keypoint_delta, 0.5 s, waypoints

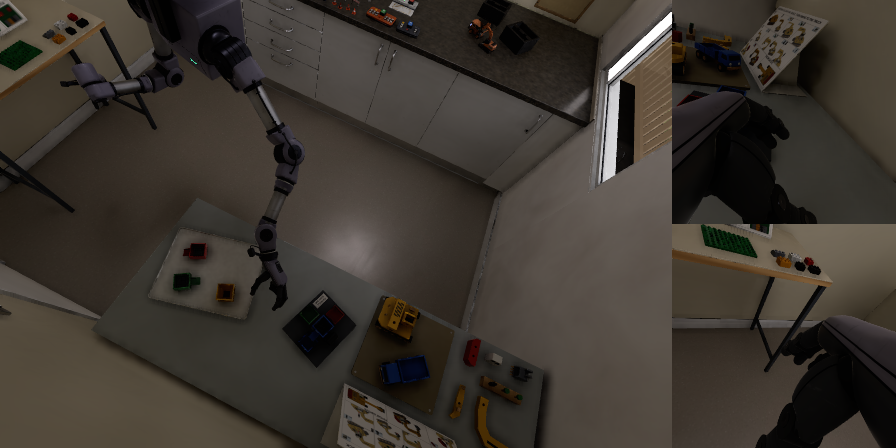R -885 1161 1089, -16 99 -7, -40 0 92, 96, tips 15 -12 123, 26 105 124, 5 106 125, -16 106 122, -40 102 103. L -85 1136 237, -39 59 -71, -87 4 50, 78, tips 15 0 124, 25 -94 125, 5 -93 125, -11 -40 66, -27 -38 59. Base. Camera 1252, 13 90 43, 99 -14 0

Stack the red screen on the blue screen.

R500500500 L327522641546499453559503510t500500500i500499500m500500500r500500500l500500500 B500500500
